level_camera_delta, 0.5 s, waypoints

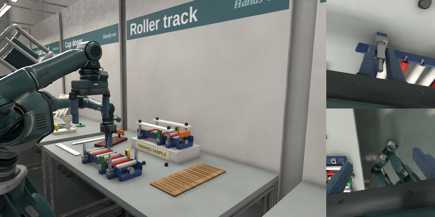R -231 128 754, 0 100 0, -56 0 -83, 110. L -317 387 1345, 0 100 1, 68 1 -73, 20. Base. Camera 468, 0 13 99, 100 -1 0

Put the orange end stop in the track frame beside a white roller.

L501440501499500500500 B500500500
